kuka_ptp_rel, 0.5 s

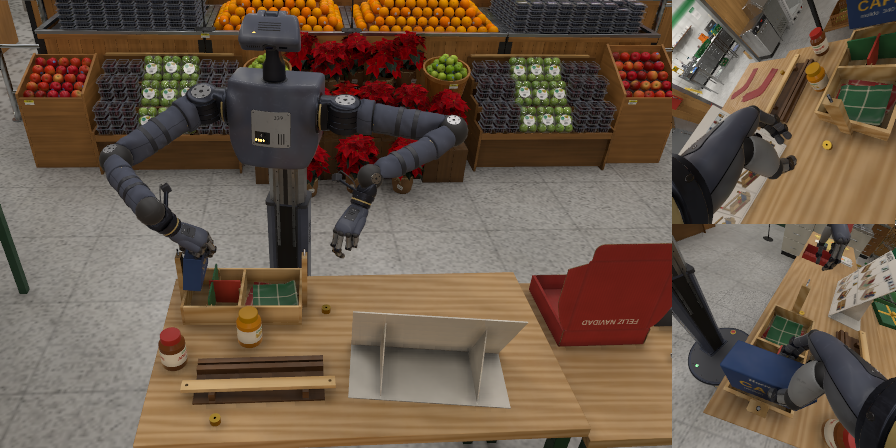R joints 69 39 -75 85 110 -86 -49, 465 -146 215, -32 -15 -93, -16 98 -10, 45, tips 15 13 124, 24 74 126, 6 74 126, -10 43 56, -22 42 51. L joints 82 87 -100 136 56 -46 36, 401 272 228, 0 0 -100, -90 43 0, 26, tips 15 -26 125, 24 -67 126, 6 -67 126, -10 -40 66, -21 -39 60. Torso joints 849. Base. Camera 1760 414 1231, -82 -10 -56, -14 99 2

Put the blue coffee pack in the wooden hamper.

R: PTP_REL {A1 -2.40, A2 -2.79, A3 -1.08, A4 -5.39, A5 -0.36, A6 -0.65, A7 -1.71}
R: GRIP(30.2)
R: SET_thumb({thumb_x 0.0, thumb_y -1.1, thumb_z 1.0})
L: PTP_REL {A1 0.01, A2 -0.01, A3 0.01, A4 0.11, A5 -0.10, A6 -0.09, A7 0.13}
L: GRIP(25.6)
